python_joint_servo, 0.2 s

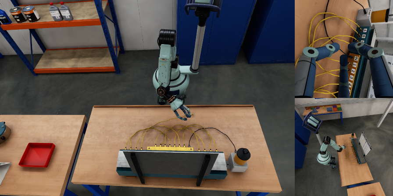R joints 10 14 137 -75 -50 68, 440 105 135, 54 64 -54, 78 -13 62, 21, tips 0 -18 147, 16 9 147, -16 9 147. Torso joints 280. Base. Camera 1204 -18 1310, -62 -11 -78, -6 99 -10
arm.servo_j([0.175, 0.247, 2.392, -1.305, -0.874, 1.183])
arm.gripper.move(0.021)
arm.move_thumb(0.000, -0.018, 0.147)
arm.move_index(0.016, 0.009, 0.147)
arm.move_middle(-0.016, 0.009, 0.147)
torso.move(0.280)
base.move(0.000, 0.000, 0.000)

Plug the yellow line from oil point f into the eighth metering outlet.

arm.servo_j([0.194, 0.283, 2.330, -1.545, -0.913, 1.323])
arm.move_index(0.015, 0.009, 0.147)
